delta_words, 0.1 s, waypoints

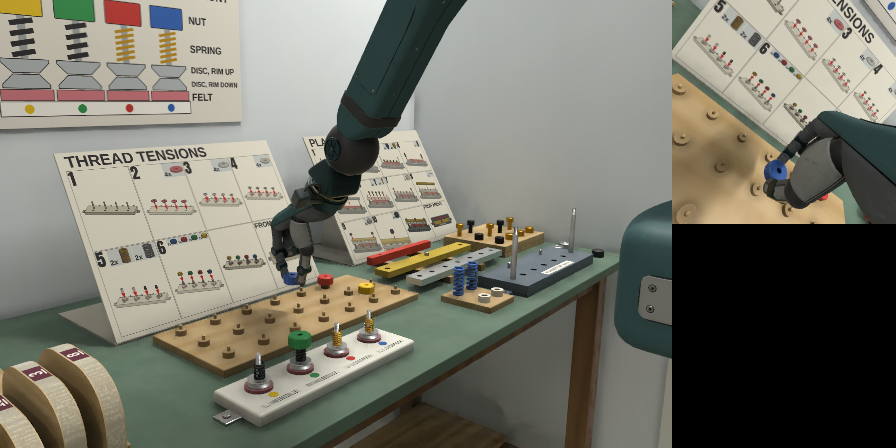R -69 267 909, -2 100 2, -67 -3 74, 13, tips 15 27 124, 15 65 125, 7 45 63. Camera 341, 0 20 98, 100 0 0

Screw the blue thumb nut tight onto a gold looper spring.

R right 48 up 5 near 46 tipaway 0 close 13t501506499i501494499m500500500
